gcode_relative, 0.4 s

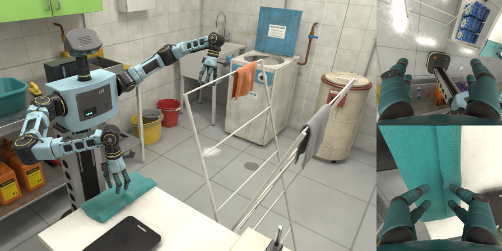R 525 -216 920, 9 -5 -99, 99 -13 10, 35, tips 19 -26 131, 19 26 131, -19 25 131, -19 -26 131. L 468 450 1155, 3 -33 -94, 22 -92 33, 112, tips 19 66 131, 19 -66 131, -19 -66 131, -19 66 131. Camera 1311 -775 1701, -54 69 -48, 78 63 2

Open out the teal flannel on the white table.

T1 G91 G1 X-0.3 Y-5.4 Z-4.3 A-2.4 B-9.6 C-12.0 S36.0
